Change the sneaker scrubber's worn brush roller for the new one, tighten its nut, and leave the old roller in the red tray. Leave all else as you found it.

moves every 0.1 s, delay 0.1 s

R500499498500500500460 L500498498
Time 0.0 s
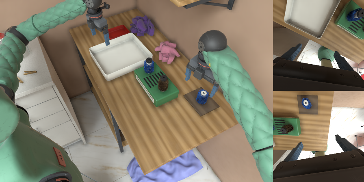C551 R558665384501600500567500426110e586644266 L447668471499600499567500426110e333665477

R498500501500502500460
R495502504500504500460e499496509 Le506504501
R491506510500507500460e499489512 Le506505501
R488508515500510500471e498490518
R486510518501513500500 Le505501502
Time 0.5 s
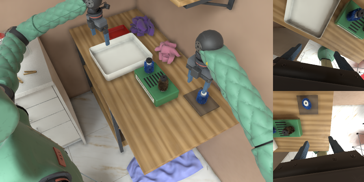C551 R555667388501600500559499419055e586640270 L447668471499600499567500426110e333666477

R486511520501515500500
R485513520500516500500
R484515520500516500500
R483514521501515500500
R483514521501516500500
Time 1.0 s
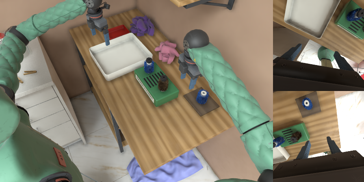C551 R548674399501600499537499407055e585642279 L447668471499600499567500426110e333665478

R484514520501516500500
R484513521500515500500
R485513521500515500500
R484514522501516500500
R484515521501516500500
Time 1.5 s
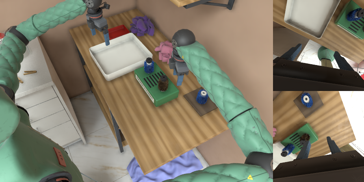C551 R540682411501600499509499400055e582646292 L447668471499600499567500426110e333665478

R484515521501516500500
R485514522500516500500
R485513522500515500500
R486512520501514500500
R487510517501513500500
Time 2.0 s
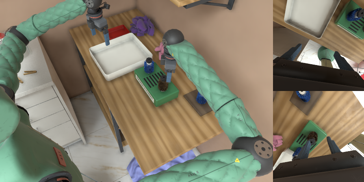C551 R531691425501600499478499402055e577651308 L447668472499600499567500426110e333665478

R491506513501510500500
R493504509500507500500 L500498498
R496502504500504500500
hold
R500499499
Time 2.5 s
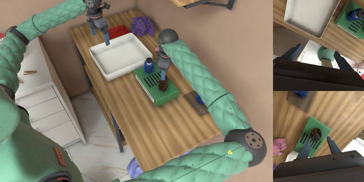C551 R528694429500600499467500406055e575652313 L447668471499600499567500426110e333665478

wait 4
R500497497
hold
hold
hold
R499500500
R499502502
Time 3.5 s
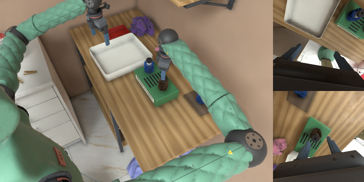C551 R528693429500600499467500406055e575652312 L447668471499600499567500426110e333665478

R499505503
R500507504
R500510504500499499500
R499512503
R499513502
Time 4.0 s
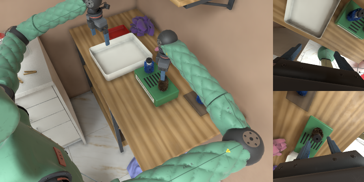C551 R528697431501600499467499405055e574653314 L447668472499600499567500426110e333665478

R499513500
R500511499
R500510498
R501507499
R501505499
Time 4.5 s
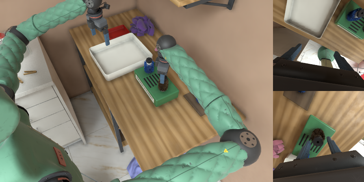C551 R528704432501600499468500405055e574657315 L447668471499600499567500426110e333665478

hold
hold
hold
R499497499501500500460
R499497499501500501460
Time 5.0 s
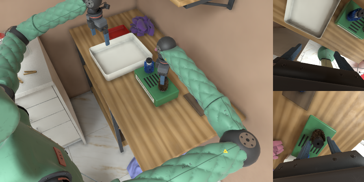C551 R528706432501600500468500405055e574658315 L447668471499600499567500426110e333665478

R499497500500499501460
R499498500500499500460
R499498499500500500490
R499498499500500500490
R499498499500500500490
hold
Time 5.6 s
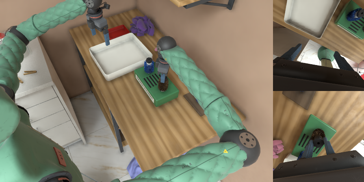C551 R528705433501600500468500405034e574658315 L447668471499600499567500426110e333665478

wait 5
R499498499500497500500
R500498499500493500500
R500498499500491500500
R499498499501491500500
R499498499500491500500
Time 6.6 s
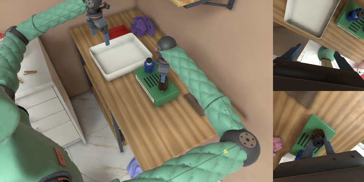C551 R528705433501600500477500403034e574657315 L447668471499600499567500426110e333665478

R500498499500490500500
R500498499501490500500
R500498499500490500500
R500498499500488500500
R500498499501486500500
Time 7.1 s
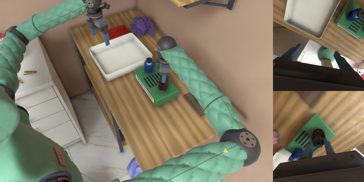C551 R528705433501600500495500400034e574657315 L447668471499600499567500426110e333665478

R500498499500485500500
R500497499500485500500
R499497499501485500500
R499497499501485500500
R499497499500485500500
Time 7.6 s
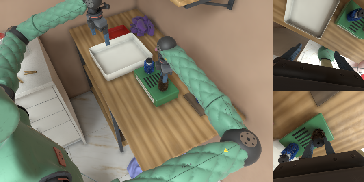C551 R528705433501600500519500402034e574656315 L447668471499600499567500426110e333665478

R499497499500485500500
R499497499501484500500
R499497499501486500500
R499497499500491500500
hold
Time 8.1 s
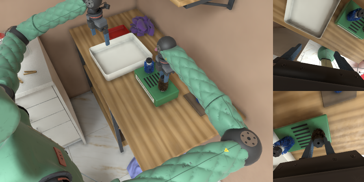C551 R528705433501600500544500410034e574655315 L447668471499600499567500426110e333665478

hold
R499497499501500500506
hold
R500497499
hold
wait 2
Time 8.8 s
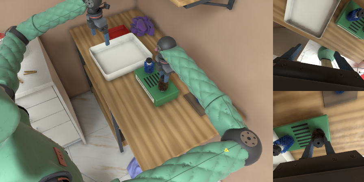C551 R528705433501600500545500411034e574655315 L447668471499600499567500426110e333665478

hold
R500497499500496500500
R500497498500488500500
R500497498500481500500
R500497498500479500500
R500497498500479500500
R500497498500479500500
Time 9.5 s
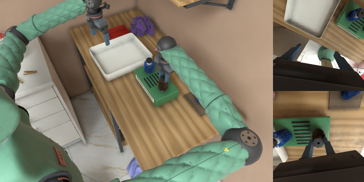C551 R528705433501600500565500424034e574655315 L447668472499600499567500426110e333665478

R500497498500479500500
R500497498500478500500
R500497498500479500500
R500497499500479500500
R500497499500479500500
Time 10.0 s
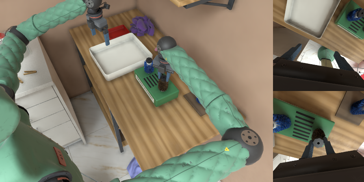C551 R529705433501600501590500457034e574654315 L447668472499600499567500426110e333665478

R500497499500479500500
R500497499500479500500
R500497499500481500500
R500497499500487500500
hold
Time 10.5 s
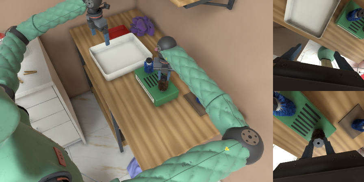C551 R529705433500600501600500492034e574653315 L447668471499600499567500426110e333665478

hold
hold
R500498498500500500518
hold
hold
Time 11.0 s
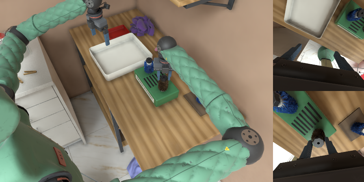C551 R529705433500600501600500494052e574653315 L447668471499600499567500426110e333665478

R500499499
hold
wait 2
R500499498500510500500
R499499498500529500500
R499499499500543500500
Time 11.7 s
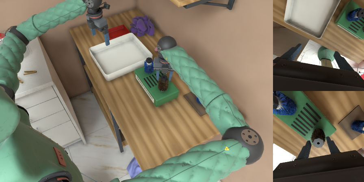C551 R529705432500600500597500476052e574653315 L447668471499600499567500426110e333665478

R500498499501547500500
R500498499501548500500
R500498498500547500500
R500499499500547501500
R500499499500547501500
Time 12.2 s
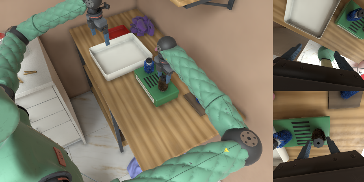C551 R528705433500600500546500411052e574656315 L447668471499600499567500426110e333665478

R500499499500548500500
R500498498500547500500
R500498498500547500500
R500498498500548500500
R499499499500548500500
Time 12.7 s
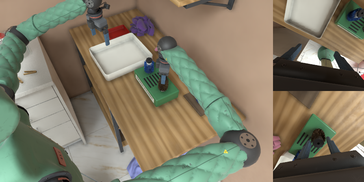C551 R528705433500600500461500408052e574658314 L447668471499600499567500426110e333665478

R499499499501546500500
R500498499501548500500
R501498499500548500500
R500499499500548500500
R499499498500548500500
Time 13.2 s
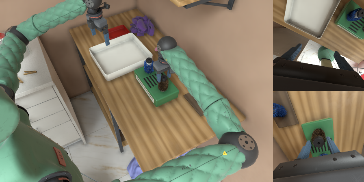C551 R528705433500600500405500469052e573661315 L447668471499600499567500426110e333665478

R499499498500541500500
R500498499500523500500
hold
hold
hold
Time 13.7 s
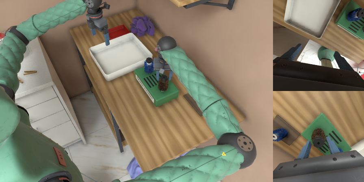C551 R528705433500600500400500506052e573663315 L447668471499600499567500426110e333665478

hold
R500498498500500500497
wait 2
R500499499501500500497
hold
R500499498500500500497
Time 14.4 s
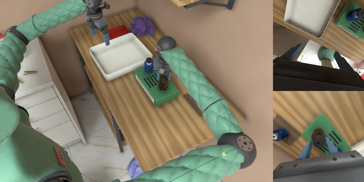C551 R528705433500600500400500506046e573663315 L447668471499600499567500426110e333665478

R499498498
R499498499500500500497
hold
R500498499500500500497
hold
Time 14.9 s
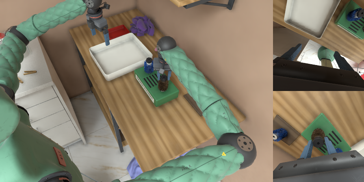C551 R528705433500600500400500506037e573663315 L447668471499600499567500426110e333665478

R500499498500500500497
R500499498
R500499498500500500497
hold
R500499498500500500497
R500499499500500500497
R500499499500500500497
hold
R500499499500500500497
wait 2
R500499499501493500500
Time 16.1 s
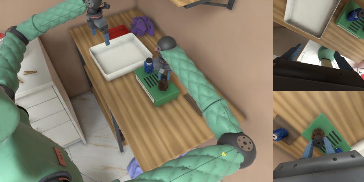C551 R528705433500600500400500506034e573663315 L447668471499600499567500426110e333665478

R500498498500475500500
R500498498500459500500
R499498498500453500500
R499498498500453500500
R500498498500451500500
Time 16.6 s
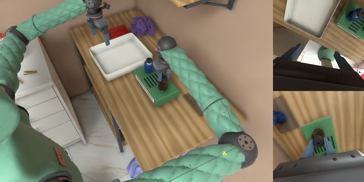C551 R528705433500600500409500458034e573661315 L447668472499600499567500426110e333665478

R500498498500452500500
R500498498500452500500
R500498499500453500500
R500498499500452500500
R500498499500451500500
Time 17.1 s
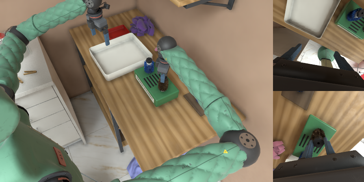C551 R528705433500600500473500404034e574658315 L447668471499600499567500426110e333665478

R500498499501452500500
R500498499501452500500
R500498498500452500500
R500498498500453500500
R500498499500452499500
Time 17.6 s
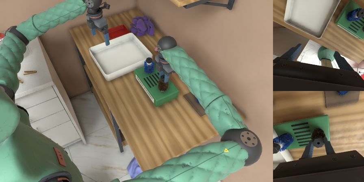C551 R528705432500600500564500423034e574655315 L447668471499600499567500426110e333665478

R500498499501452499500
R500498499501452500500
R500498498500459500500
R500498498500478500500
R500498498500493500500
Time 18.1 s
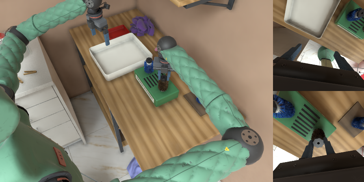C551 R529705433500600501599500487034e574653315 L447668471499600499567500426110e333665478

R500498499500499500500
hold
hold
R500497499
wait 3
R500496499
hold
R500498498
R500498499
hold
hold
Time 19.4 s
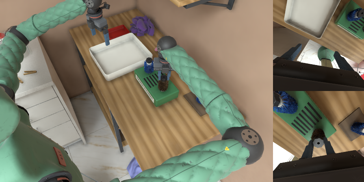C551 R529705433500600500600500494034e574653315 L447668471499600499567500426110e333665478

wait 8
R500499499
hold
hold
hold
R499499498
hold
hold
hold
R500498498500500500518
hold
hold
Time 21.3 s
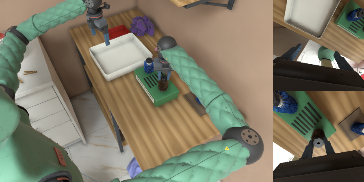C551 R529705433500600500600500494053e574653315 L447668472499600499567500426110e333665478

hold
hold
R500499499
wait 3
R500498498500514500500
R500498499500532500500
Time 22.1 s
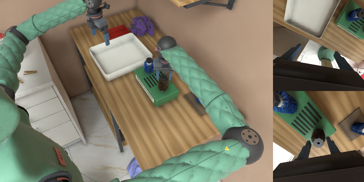C551 R529705432500600500599500487052e574653315 L447668471499600499567500426110e333665478

R500499499500544500500
R499499499501548500500
R499498499501548500500
R500498498500548500500
R500498498500548501500
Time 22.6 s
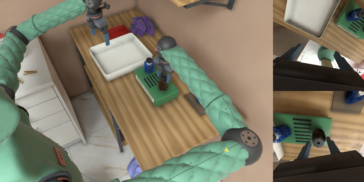C551 R528705433501600500557500418052e574655315 L447668471499600499567500426110e333665478

R500499499500547501500
R500498499500547500500
R500498499500547500500
R500498498500547500500
R500499498500547500500
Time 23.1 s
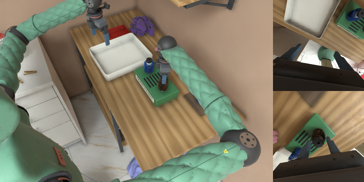C551 R528705433500600500483500401052e574657315 L447668471499600499567500426110e333665478

R500499499500548500500
R500499499500547500500
R500498499500547500500
R500498499501547500500
R499498498501547500500
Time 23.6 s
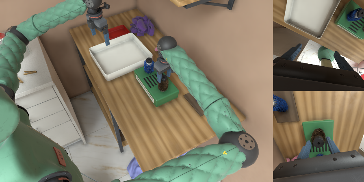C551 R528705433500600500410500457052e573661315 L447668472499600499567500426110e333665478

R499499498500547500500
R500499499500538500500
R500498499500519500500
hold
hold
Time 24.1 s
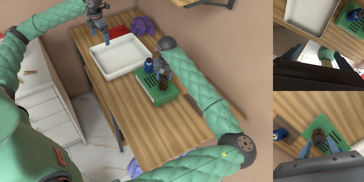C551 R528705433500600500400500506052e573663315 L447668472499600499567500426110e333665478

hold
R500499499
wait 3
R500498498500500500497
hold
hold
R500498499500500500497
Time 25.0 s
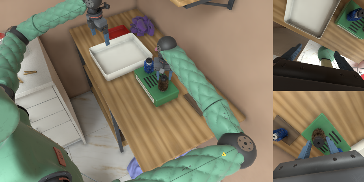C551 R528705433500600500400500506049e573662315 L447668471499600499567500426110e333665478

hold
R499499499500500500497
hold
R500499498501500500497
hold
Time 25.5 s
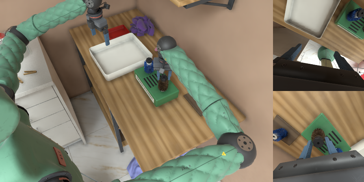C551 R528705433500600500400500506040e573662315 L447668471499600499567500426110e333665478

R500498498500500500497
hold
R500498499500500500497
hold
R500498499500500500497
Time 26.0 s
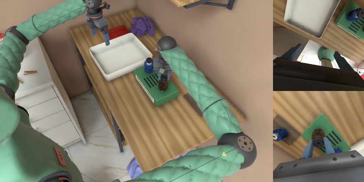C551 R528705433500600500400500506034e573662315 L447668471499600499567500426110e333665478

hold
R500498499500500500497
R500498499500500500497
R500498499501500500497
hold
R500498498500500500500
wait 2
R500498499500490500497
R500498499500471500500
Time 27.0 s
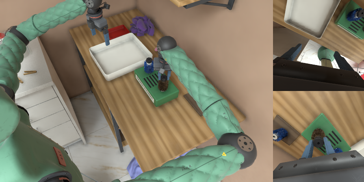C551 R528705433500600500400500506034e573662315 L447668472499600499567500426110e333665478

R500498499500457500500
R500498498500452500500
R500498498500451500500
R500498498500451500500
R500498498500452500500
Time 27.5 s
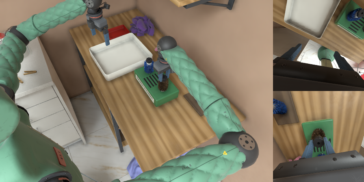C551 R528705433500600500426500433034e574659314 L447668472499600499567500426110e333665478

R500498498500451500500
R500498498500452500500
R500498499500451500500
R500498499500452500500
R500498499501453500500
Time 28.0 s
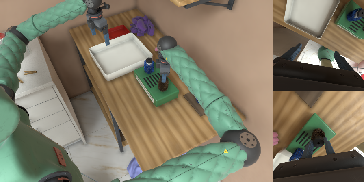C551 R528705433500600500505500400034e574656315 L447668471499600499567500426110e333665478

R500498499501464500500
R500498498500482500500
hold
hold
R500497498
